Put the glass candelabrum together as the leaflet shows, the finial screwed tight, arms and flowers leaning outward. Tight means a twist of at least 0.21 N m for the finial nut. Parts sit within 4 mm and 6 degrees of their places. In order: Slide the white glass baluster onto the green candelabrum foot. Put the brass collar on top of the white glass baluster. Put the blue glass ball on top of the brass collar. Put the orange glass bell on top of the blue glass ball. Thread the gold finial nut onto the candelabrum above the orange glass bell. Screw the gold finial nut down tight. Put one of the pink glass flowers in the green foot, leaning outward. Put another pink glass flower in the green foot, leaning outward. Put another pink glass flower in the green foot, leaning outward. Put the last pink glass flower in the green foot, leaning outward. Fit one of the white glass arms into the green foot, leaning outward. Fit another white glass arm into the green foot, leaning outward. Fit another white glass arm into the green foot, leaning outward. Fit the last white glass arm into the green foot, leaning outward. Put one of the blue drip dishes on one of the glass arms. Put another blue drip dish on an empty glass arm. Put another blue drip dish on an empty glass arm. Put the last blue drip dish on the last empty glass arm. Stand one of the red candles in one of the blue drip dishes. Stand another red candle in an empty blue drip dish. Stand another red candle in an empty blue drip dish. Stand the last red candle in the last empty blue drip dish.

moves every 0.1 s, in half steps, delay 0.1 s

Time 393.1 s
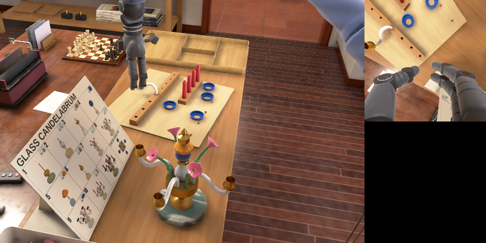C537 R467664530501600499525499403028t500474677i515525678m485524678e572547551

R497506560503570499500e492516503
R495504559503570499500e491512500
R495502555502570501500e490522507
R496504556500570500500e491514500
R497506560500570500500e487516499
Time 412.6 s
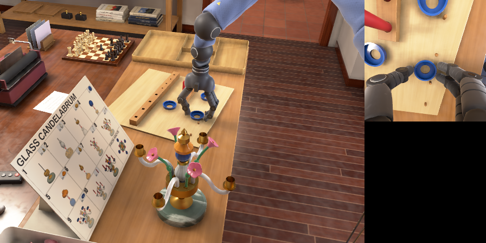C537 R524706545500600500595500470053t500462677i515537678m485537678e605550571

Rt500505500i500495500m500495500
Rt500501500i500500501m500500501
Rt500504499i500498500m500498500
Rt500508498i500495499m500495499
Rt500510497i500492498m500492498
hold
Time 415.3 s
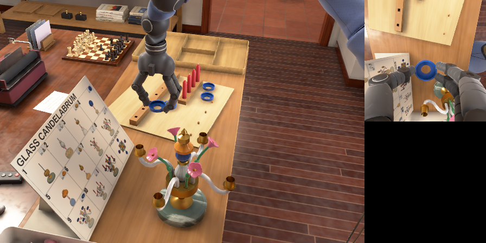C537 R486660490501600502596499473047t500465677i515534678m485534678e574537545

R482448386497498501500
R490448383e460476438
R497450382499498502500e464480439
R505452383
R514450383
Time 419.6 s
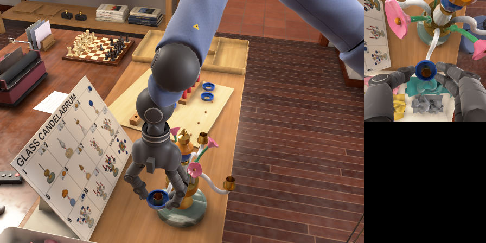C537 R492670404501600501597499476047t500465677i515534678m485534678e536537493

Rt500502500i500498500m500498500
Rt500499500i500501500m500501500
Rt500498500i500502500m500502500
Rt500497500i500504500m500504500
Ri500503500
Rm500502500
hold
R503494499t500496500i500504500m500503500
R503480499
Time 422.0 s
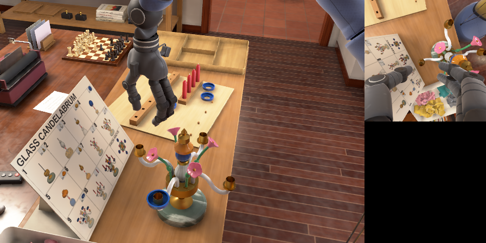C537 R484641454500600500575500434062t500457677i515541678m485541678e563529527

R500548619502518501500e527536561
R502550620502518501500
R506552622502518501500
R508552621504518502500e533528548
R514550619504518502500e537516539
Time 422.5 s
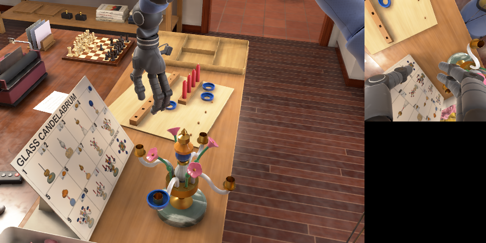C537 R483655487501600499562499422062t500457677i515541678m485541678e572540546

R518546618504520502500e537534550
R520548619502518501500e537546554
R524552621502518501500e537544550
R527550618502518501500
R531548615502518501500
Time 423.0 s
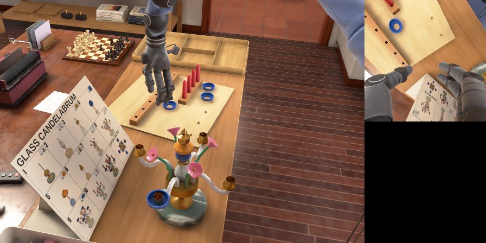C537 R486670521500600499548499412062t500457677i515541678m485541678e584548560

R531550614503518499500
R531552609504516500500
R528550597504514502500
R523546579502512501500
R518544561502510501500
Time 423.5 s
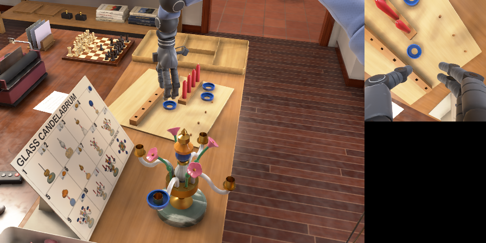C537 R494685551500600499533499406062t500457677i515541678m485541678e595554569

R514540542502508501500
R509528524
R506518511
R504508502
hold
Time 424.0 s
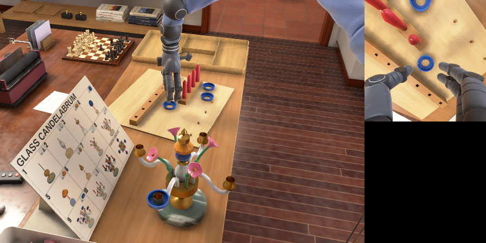C537 R496695562500600500528500404062t500457677i515541678m485541678e596558571

hold
hold
hold
R503514499
R503532497
R503538497
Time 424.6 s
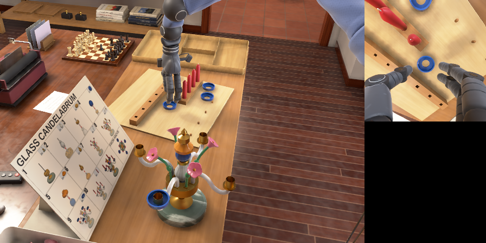C537 R496697562500600500528500404062t500457677i515541678m485541678e595559571

R503534499
R503528499
R503520499
R503508499
hold
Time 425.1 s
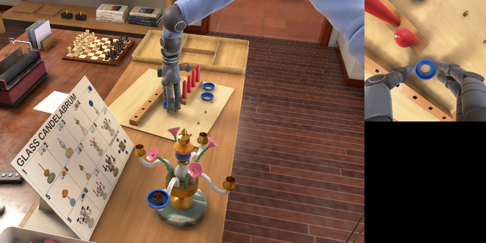C537 R496707561500600500528500404062t500457677i515541678m485541678e593565572

hold
Rt500505500i500495500m500495500
hold
Rt500506500m500495500
Rt500506500i500495500m500495500
Rt500506500i500495500m500495500
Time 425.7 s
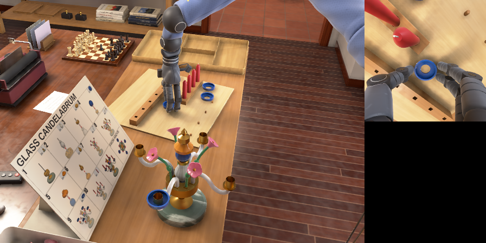C537 R496707561500600500528500404053t500462677i515538678m485537678e592565572

Rt500506500i500495500m500495500
Rt500502499i500499500m500499500
Rt500506498i500497499m500497499
Rt500510497i500495498m500494498
Rt500512497i500493498m500492498
Ri500493499
Rt500510498
hold
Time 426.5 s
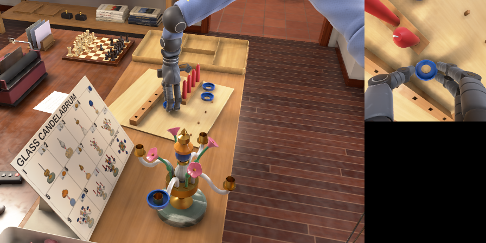C537 R496707561500600500528500404048t500465676i515535678m485535678e593565572

R503488499
R503474499
R504456491500498500500
R510442474500492500500
R516436450500486500500
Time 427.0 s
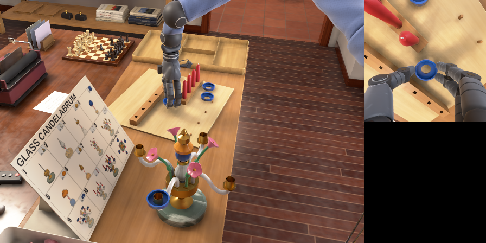C537 R497700560500600500529500404048t500465676i515535678m485535678e594562572

R523432427500480500500
R527432409500478500500e509462484
R532436398500478500500
R534440392499480497500
R533442390498480499500
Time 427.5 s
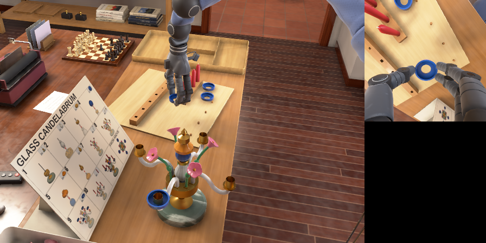C537 R504683537499600501547501412048t500465676i515535678m485535678e599550568

R531444389498478499500
R532444387498478499500
R533446385499478497500
R535448386499478497500e479480479
R535448386496480498500e479476475
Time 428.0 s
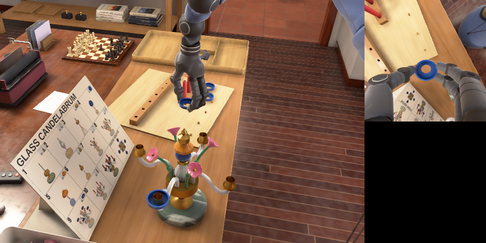C537 R513668506499600501564502423048t500465676i515535678m485535678e599543564

R533446385496480498500
R535444386498478499500
R535446386498478499500
R533446385496480498500
R533446385496480498500
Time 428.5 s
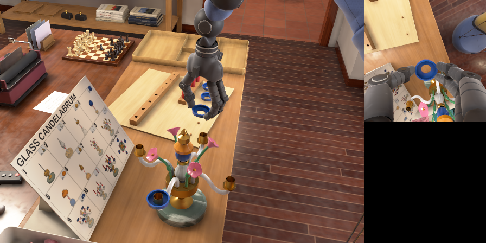C537 R522654475499600501578502438048t500465676i515535678m485535678e592533554

R532446387496478498500e479448440
R535446386499478497500e479446435
R534452383498478499500e475454436
R535464380496478498500e473458435
R534486383496478498500
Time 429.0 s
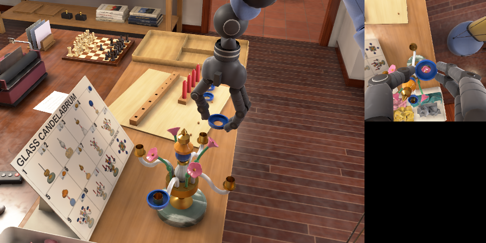C537 R531641444499600502589502455048t500465676i515535678m485535678e586516534

R531516389496480498500
R525544408496484498500
R518566438496488498500
R511570466e436538482
R508560484496498500500e434558509
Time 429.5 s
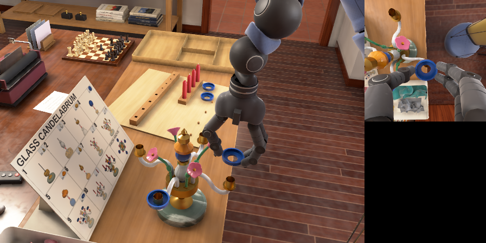C537 R538651420500600502595501470048t500465676i515535678m485535678e572509511

R505546494e443560522
R502532496e459548518
R502516496e474534514
R503504497
hold
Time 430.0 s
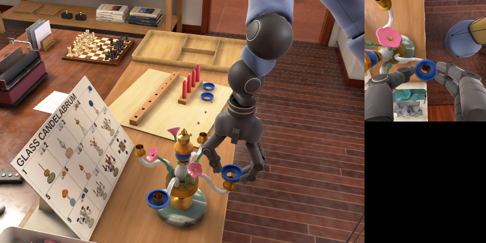C537 R538661419500600500595500470048t500465676i515535678m485535678e560520512

hold
hold
hold
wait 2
R503500499
R501504498
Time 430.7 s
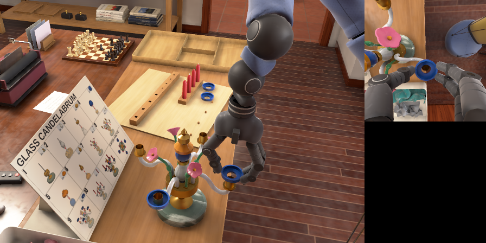C537 R538661419500600500595500470048t500465676i515535678m485535678e559521513

R501506498
R501508498
R503508499
R503508499
R502508501
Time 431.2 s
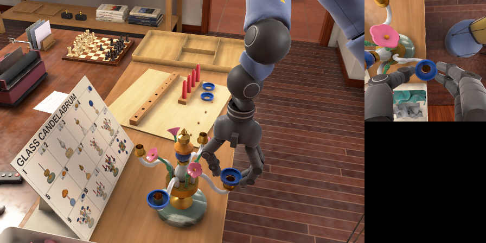C537 R538664419500600500595500470048t500465676i515535678m485535678e558522512

R502508501
R503508499
R503508499
R503508499
R503508499
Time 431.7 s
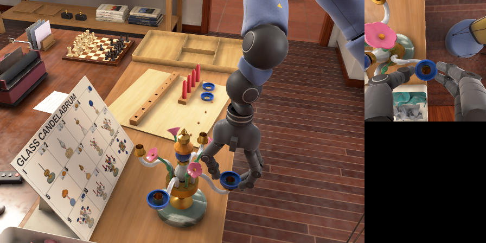C537 R538667419500600500595500470048t500465676i515535678m485535678e556523511

R503506499
R503506499
R503504499
hold
hold
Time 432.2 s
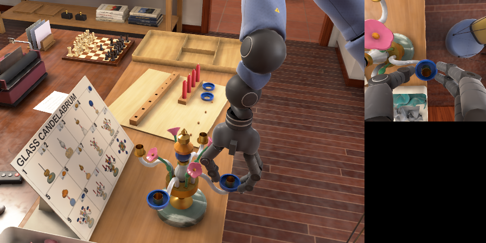C537 R538669419500600500595500470048t500465676i515535678m485535678e554524510

hold
R503498499t500505499i500496499m500496499
Rt500501500i500499500m500499500
Rt500498500i500502500m500502500
Rt500497500i500503500m500503500
Rt500497500i500503500m500503500
hold
Rt500498500
hold
R503494499t500496500i500503500m500503500
R503480499
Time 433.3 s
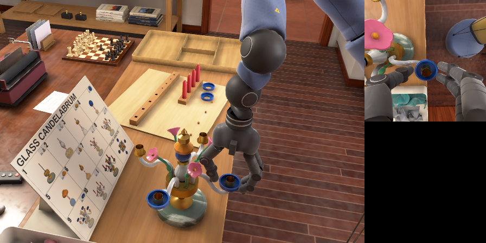C537 R538669419500600500595500470056t500460677i515539678m485538678e554524510

R503460499
R504434502500496500500
R504414511500490500500m500501500
R504404530500484500500
R504404553503480499500
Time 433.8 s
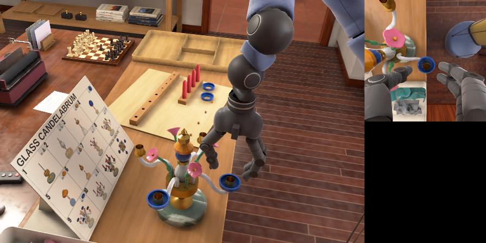C537 R537656420499600499596501474062t500457677i515541678m485541678e563519516

R503428580503480499500e570514587
R502458602503480499500e563538602
R500488615503482499500e554556602
R500510619503482499500e547568599
R502526611504484500500
